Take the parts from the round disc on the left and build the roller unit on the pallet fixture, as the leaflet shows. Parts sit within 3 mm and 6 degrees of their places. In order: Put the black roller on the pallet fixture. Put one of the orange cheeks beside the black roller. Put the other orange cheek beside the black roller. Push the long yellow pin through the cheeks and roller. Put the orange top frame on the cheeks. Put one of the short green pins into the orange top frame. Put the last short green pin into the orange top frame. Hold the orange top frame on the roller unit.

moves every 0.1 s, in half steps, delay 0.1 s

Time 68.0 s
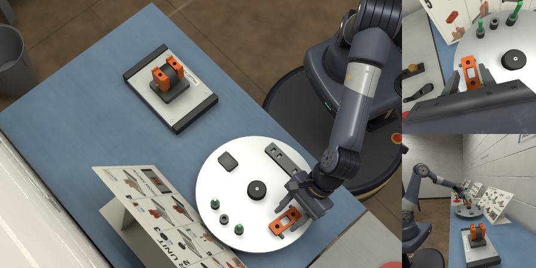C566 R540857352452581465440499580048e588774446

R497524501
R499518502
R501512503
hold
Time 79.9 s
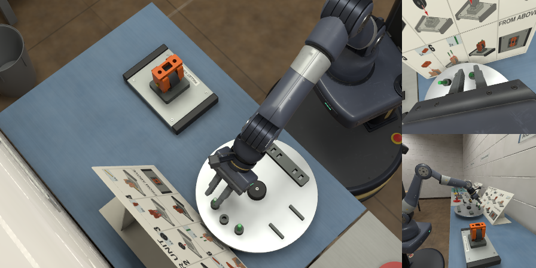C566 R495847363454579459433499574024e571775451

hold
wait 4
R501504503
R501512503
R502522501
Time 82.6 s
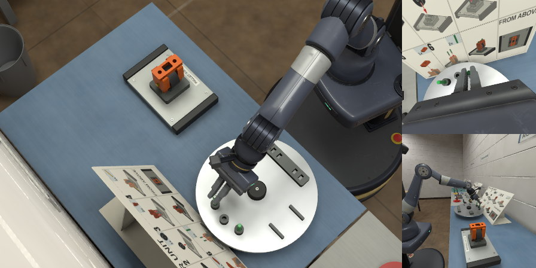C566 R496846363454578459433499574009e572775451

R501488503
hold
hold
R498488511
R496476523
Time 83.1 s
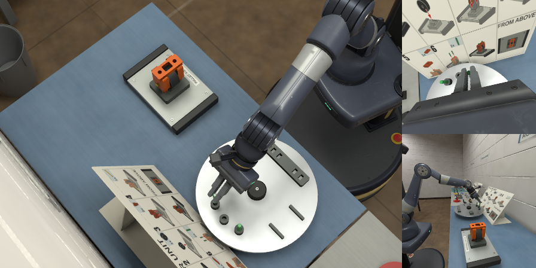C566 R496845363453578459433499574009e572775452

R490460545
R485452561
R476458572
R471470578
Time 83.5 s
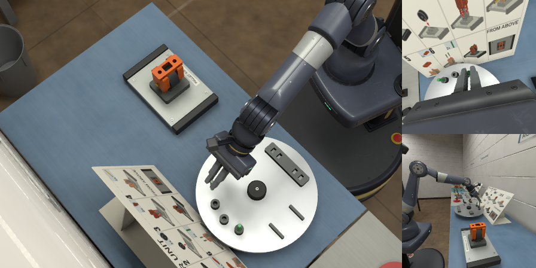C566 R493837372453578459433499574009e574771458

R463478587
R460480592
R459482594
R460482592501502498500
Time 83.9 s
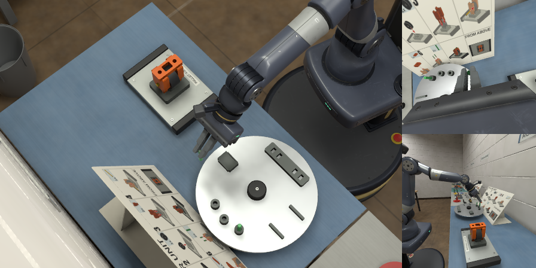C566 R484832392454578459433500574009e576768470

R459482594
R457482593
R457482593
R457482593
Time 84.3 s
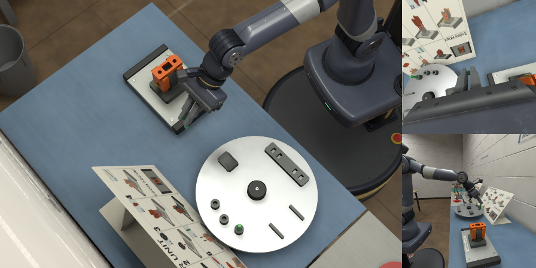C566 R475828413454579459433500574009e575767476

R460484592
R460484592
R461484591
R463486583
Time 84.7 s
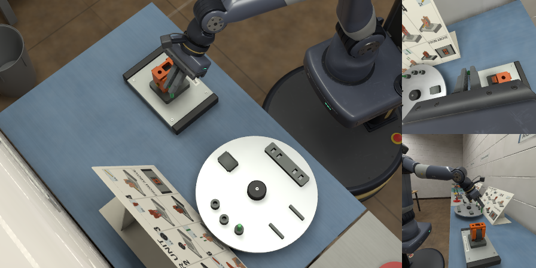C566 R467825431454579459433500574009e573767480

R468490570502500501500
R477500556
R485514538
R491524523
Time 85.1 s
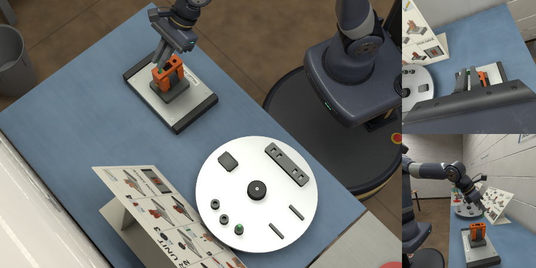C566 R459824447454579460433499574009e569768484

R497524510
R501516503
R502506501
hold
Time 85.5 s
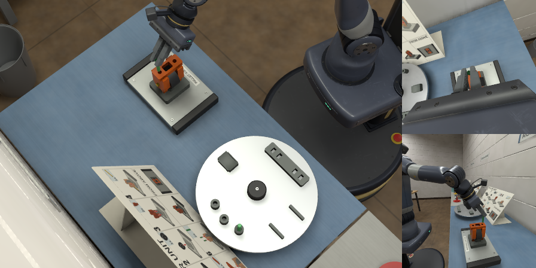C566 R458828449454579460433499574009e568768484

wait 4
R501500498
hold
hold
hold
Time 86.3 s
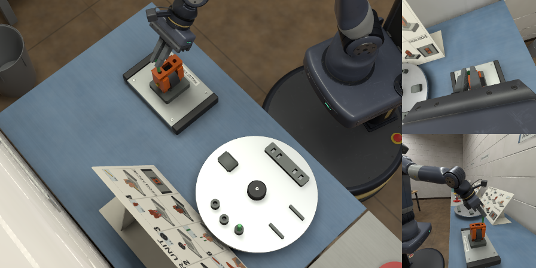C566 R459828449454579460433499574009e568768484

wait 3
R501502503
R502504504
R503506502
R502506501
R502508501
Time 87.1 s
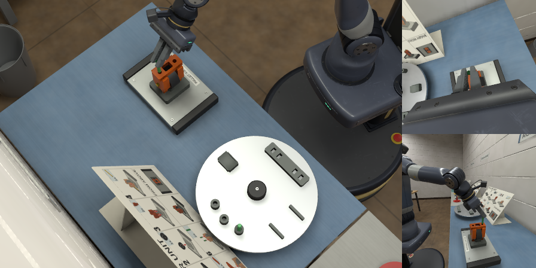C566 R459830449454579460433499574009e568768484

R502510501
R502514501500502500500
R502518501
R502522501
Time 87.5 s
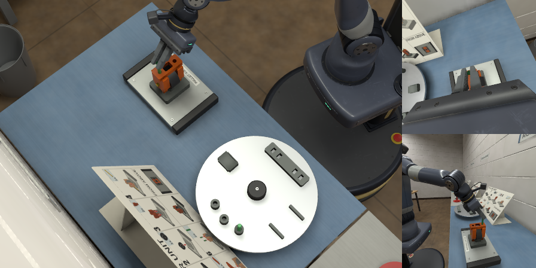C566 R459833449454579460434499575009e567769484

R499526502
R501528503
R501524503
R502516501
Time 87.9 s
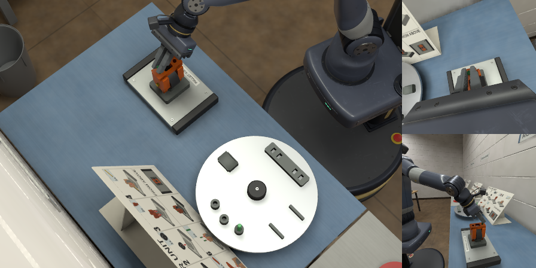C566 R459838449454579460434499575009e566769484

R502510501
R502504501
hold
hold
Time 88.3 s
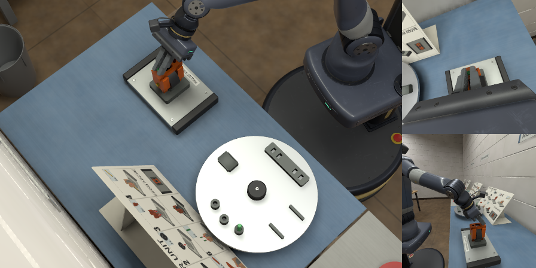C566 R459840449454579460434499575009e566769484

R502502501500500500515
hold
hold
hold
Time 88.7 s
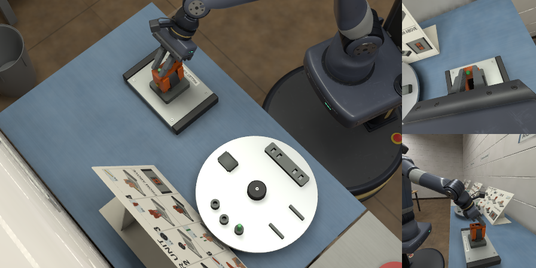C566 R459841449454579460434499575024e566769484

hold
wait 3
R500488500
R500472500
R500450500
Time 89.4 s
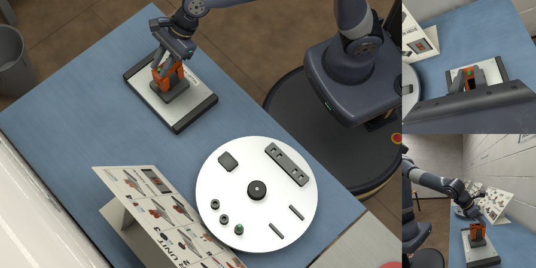C566 R459838449454579460434499575024e566769484

R503440499
R504450493
R508470486
R515488470
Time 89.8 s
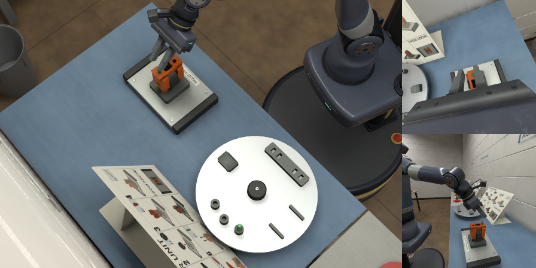C566 R460828447454579460434499575024e569768483

R526500452
R536508431
R542512416
R547512407
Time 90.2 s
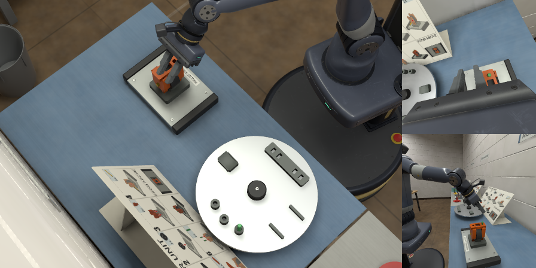C566 R465829436454579460434499575024e572767481

R548512406499498497500
R550512402
R550512402500500500500
R552512403
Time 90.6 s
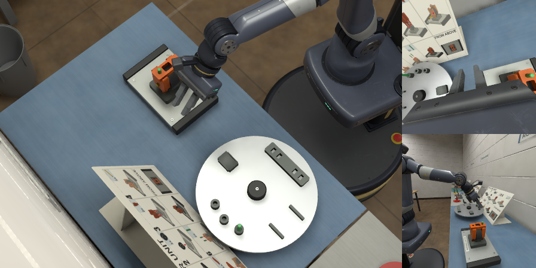C566 R476832414455580460434499575024e575767476

R552512403
R549514404
R549514404
R549512404
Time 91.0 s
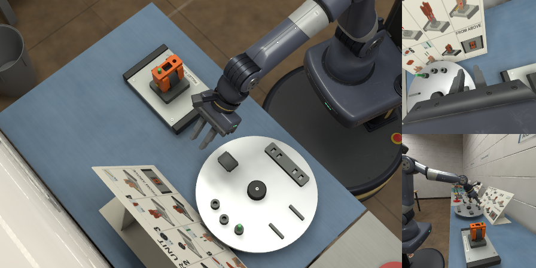C566 R488835390454579461434499575024e577768468

R549512404
R549512404
R548512406498498499500
R550512407
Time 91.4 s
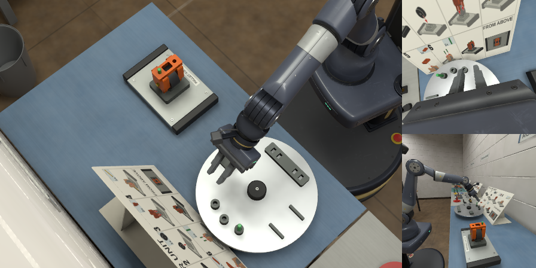C566 R498838371454579460434499575024e576770460

R548512410
R543512419
R533514436
R524522456
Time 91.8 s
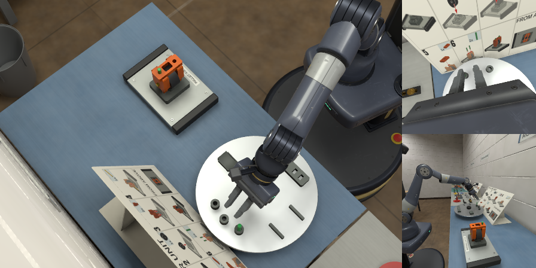C566 R508841350454579460434499575024e576776446

R516530472
R507526488500500500500
R503518499
R501508503
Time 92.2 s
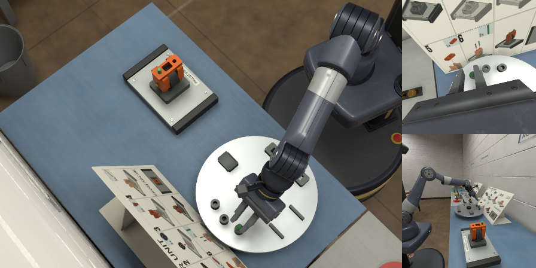C566 R511847346454580460434499575024e575779442

hold
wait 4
R500496504
hold
hold
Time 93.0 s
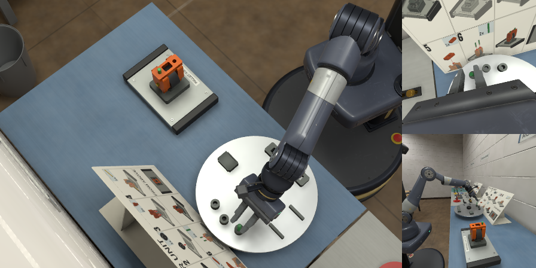C566 R511847346454580460433499575024e575779442

hold
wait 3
R501502503
R501510503
R501520503
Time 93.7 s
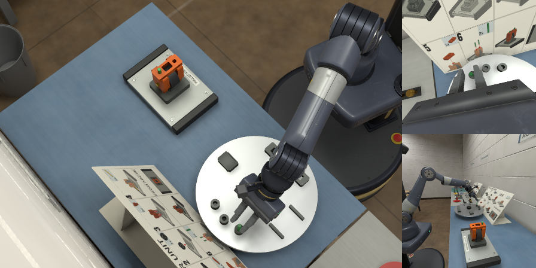C566 R511848346454580460433499575024e575779442

R501524503
R500522504501500498500
R501514503
R501506503
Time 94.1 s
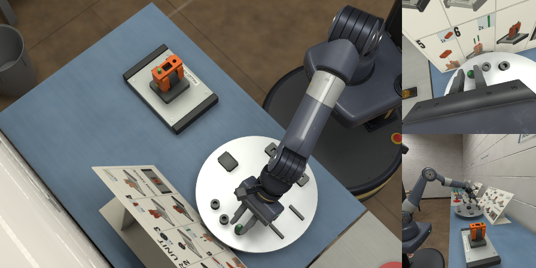C566 R510853347455580460433499575024e575780441

hold
hold
R501498503500500500476
hold
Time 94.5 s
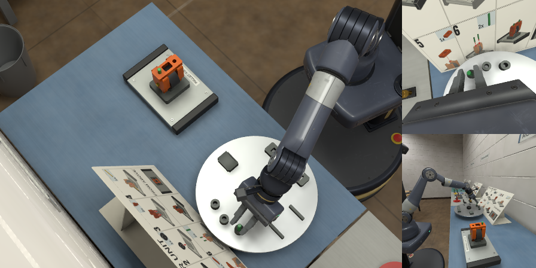C566 R511854347455580461433499575021e574780441

hold
hold
hold
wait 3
R501490503
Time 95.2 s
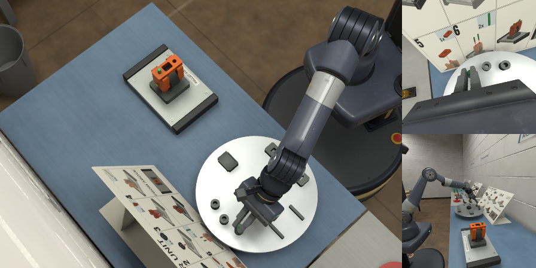C566 R511854347455580461433499575009e574780441

R501480503
R499468502
R499462502
R501466503
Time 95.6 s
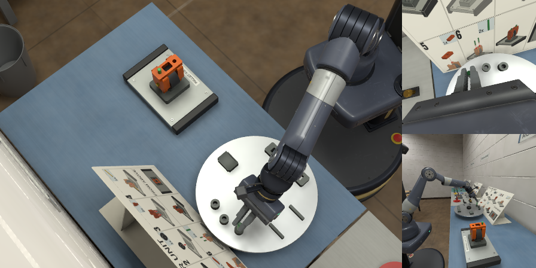C566 R510848346455580461433499575009e575779442

R501476503
R501488503
R501494503
hold
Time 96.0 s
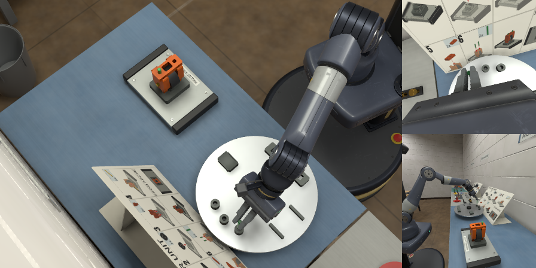C566 R511845347455580461433499575009e575779442

hold
R498486511
R496474526
R492462546
R484456563
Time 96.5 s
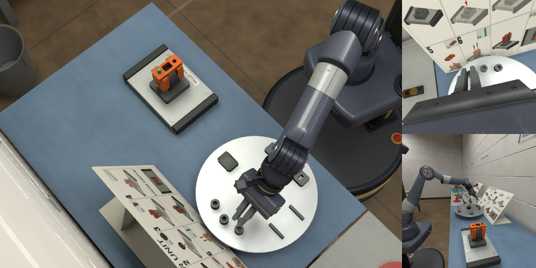C566 R510841350455580460433499575009e577776447

R476460576
R472472583
R468482590
R465484595
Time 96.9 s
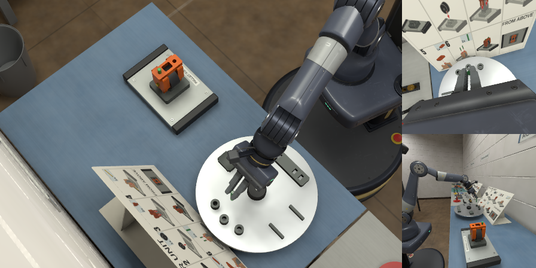C566 R505834364455580460433499575009e578771456

R461484598
R462486596
R464486597
R463486599
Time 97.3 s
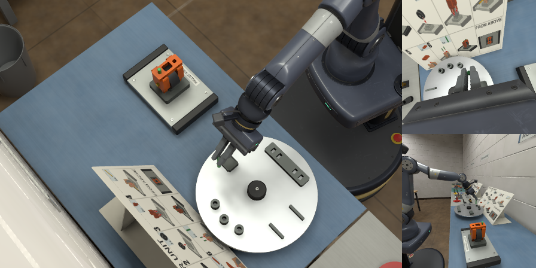C566 R496831388455580460433500574009e581766470

R461486598
R461486598
R464486597
R462484596
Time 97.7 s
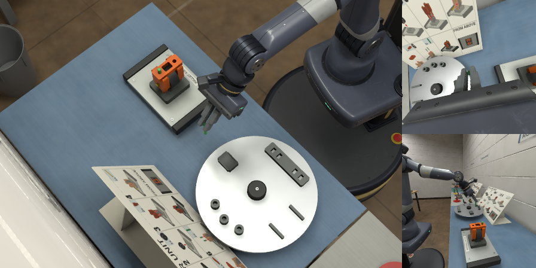C566 R488828409455580460433500574009e583764478

R461486598
R462486596
R465486595
R462486596
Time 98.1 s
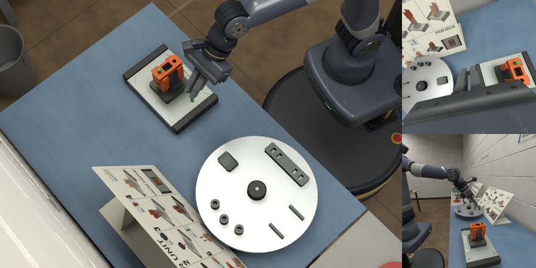C566 R480826428456580460433500574009e583764482

R463486594
R466490589503502499500
R472494576
R476502560
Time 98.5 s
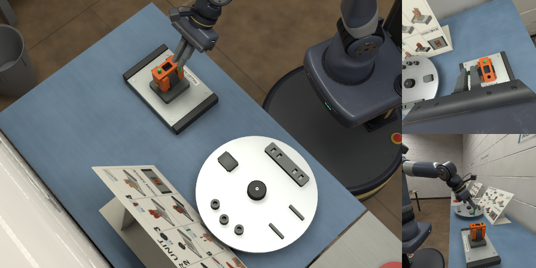C566 R472823450456581461434499575009e580765485

R484514539
R493526524
R497526512
R500518504
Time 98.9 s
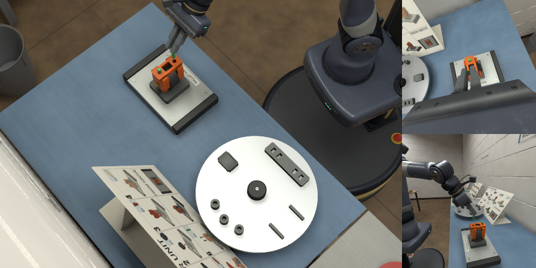C566 R469826457456581461434499575009e577765486

hold
hold
hold
hold
hold
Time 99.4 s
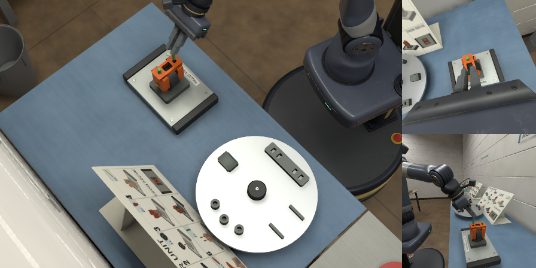C566 R468828458456581462434499575009e577765486

R501500498
hold
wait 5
R502502501
R502506501
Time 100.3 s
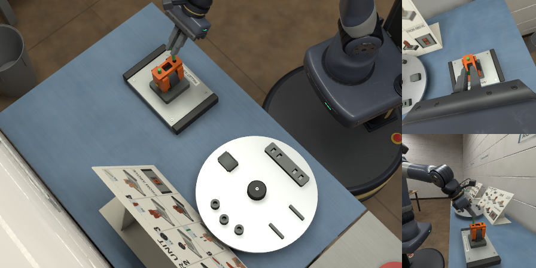C566 R468828458456581462434499575009e577765486

R500508500
R500508500
R502508501
R502510501
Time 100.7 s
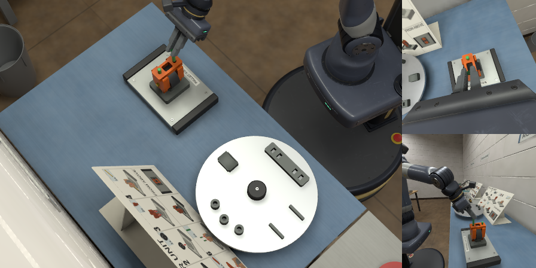C566 R468830457456581462434499575009e577765486

R502514501
R502518501
R501522503
R501526503
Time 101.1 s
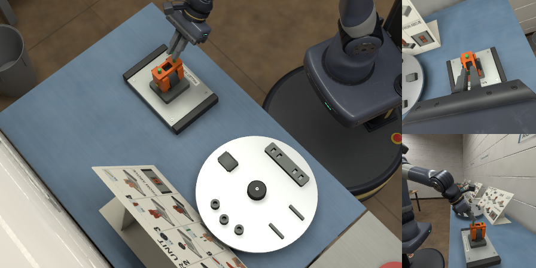C566 R469835458456581461434499575009e576766486

R500528500
R502526501
R502518501
R502510501
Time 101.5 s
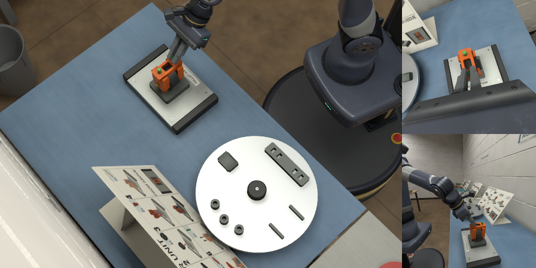C566 R469840458456581461434499575009e575766486

R500504500
hold
hold
R502502501500500500515
hold
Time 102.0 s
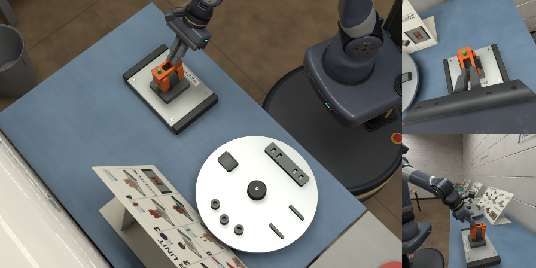C566 R469840458455581461434499575009e574766486

hold
hold
hold
hold
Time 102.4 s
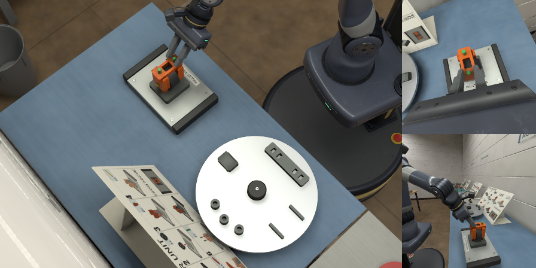C566 R469841458455581461434499575024e574766486

R501492503
R504482505
R511470509
R517460515500500500540
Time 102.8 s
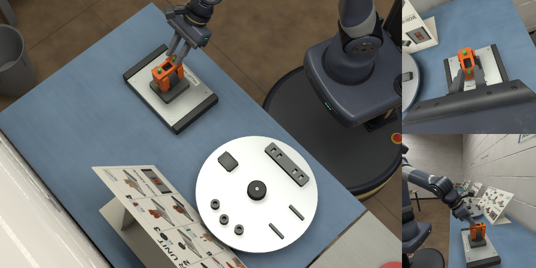C566 R470837459456581461434499575024e576766487

R525458521500500500540
R532460528500500500540
R540460535500500500540
R544460540498500499534
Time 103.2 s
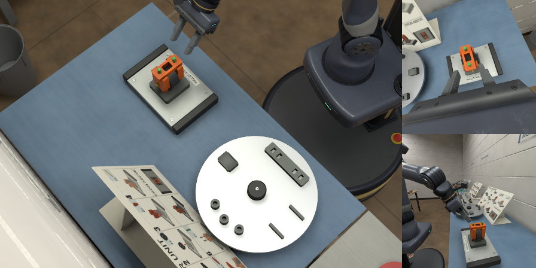C566 R476828465455581461434499575055e585764488

R545462538
R537468531500500500500
R526478522
R515488514
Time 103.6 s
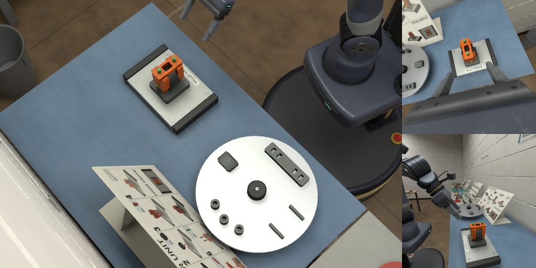C566 R484822471455580461434500575080e593763489

R508494507
hold
hold
hold
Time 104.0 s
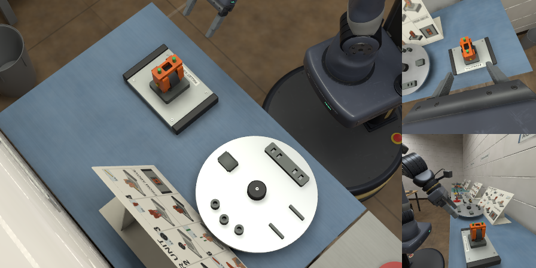C566 R486821472455581461434500575080e595763488

hold
hold
hold
hold
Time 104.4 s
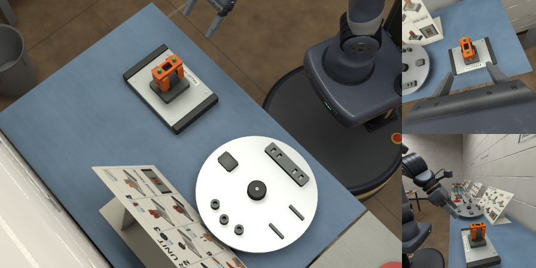C566 R485821472455581461434500575080e595763488

hold
hold
hold
hold
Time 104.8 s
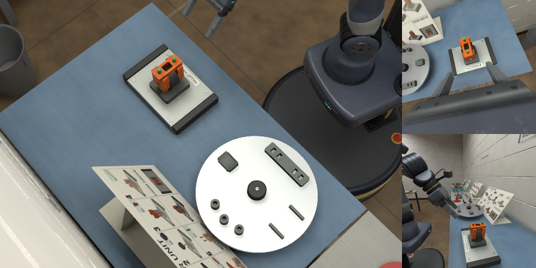C566 R485821472455581461434500575080e595763488

done
